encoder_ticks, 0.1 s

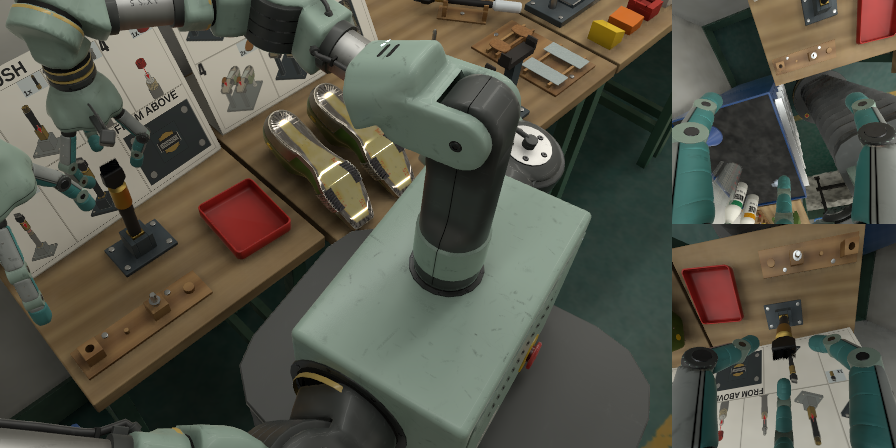R joints 102 9 -84 69 -126 126 159, 558 -16 209, 0 0 -100, 79 61 0, 64, tips 0 -40 147, 35 20 147, -35 20 147. L joints 126 40 -90 103 -106 133 -71, 410 192 337, 0 0 -100, 0 -100 0, 142, tips 0 82 147, 71 -41 147, -71 -41 147. Torso joints 335. Base. Camera -93 349 895, 36 -51 -78, -83 -56 -1
3211,2147,1088,2831,614,3482,3861,64,0,-40,147,35,20,147,-35,20,147,3482,2499,1027,3222,840,3565,1241,142,0,82,147,71,-41,147,-71,-41,147,335,0,0,2048

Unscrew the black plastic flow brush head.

3169,2155,1093,2860,596,3456,3913,56,0,-35,147,31,18,147,-31,18,147,3482,2500,1027,3222,840,3565,1241,142,0,82,147,71,-41,147,-71,-41,147,335,0,0,2048
